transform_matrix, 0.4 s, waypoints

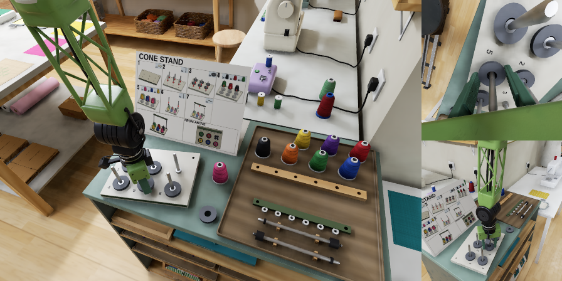R 716 143 39, 0 0 -100, 64 77 0, 50. Camera 435 -260 683, 60 34 -73, 44 -90 -6
matrix: -0.771 0.637 0.000 0.716 0.637 0.771 0.002 0.143 0.001 0.001 -1.000 0.039; gripper: 0.050

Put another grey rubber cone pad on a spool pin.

matrix: -0.771 0.637 -0.001 0.717 0.637 0.771 0.002 0.142 0.002 0.001 -1.000 0.031; gripper: 0.040
